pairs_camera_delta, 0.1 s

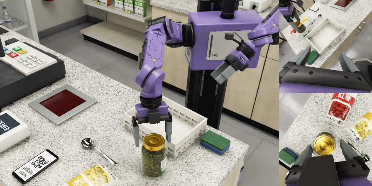R 43 150 987, 5 94 35, -98 11 -15, 94. L 297 -60 1162, -69 69 21, 7 -23 97, 94. Camera 815, -1 -83 -56

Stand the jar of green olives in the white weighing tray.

R: position x=+0 y=+0 z=+0 grip=-44
